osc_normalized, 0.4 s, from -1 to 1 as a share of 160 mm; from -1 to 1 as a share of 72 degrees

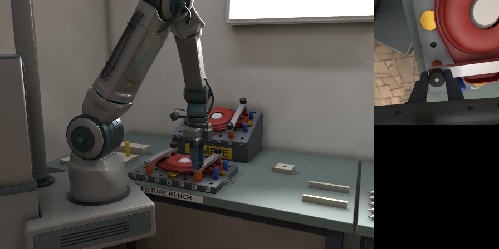R 388 63 84, 0 -1 -100, 82 57 0, 27. Base. Camera -140 -925 455, 44 87 -22, 90 -45 0

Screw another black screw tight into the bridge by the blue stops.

[-0.001, 0.000, 0.002, 0.001, -0.004, -0.653, 1.00, 0.000, 0.000, 0.000]
